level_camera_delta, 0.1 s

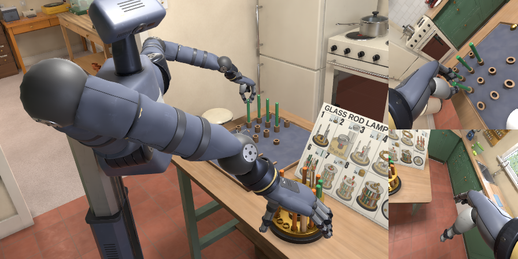R 142 552 541, 0 100 0, 100 0 -3, 96, tips 15 -12 123, 21 106 124, 4 106 125, -13 107 122, -28 104 102. L 172 739 1535, 0 100 -1, -92 0 -39, 6, tips 15 -36 124, 24 -57 125, 6 -56 126, -10 -40 63, -21 -39 56. Base. Camera 892, -5 49 87, 99 11 0

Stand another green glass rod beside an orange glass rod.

R500500500 L500494500500500500494t500490497i499504499m500505498r500500498l501499498 B500500500
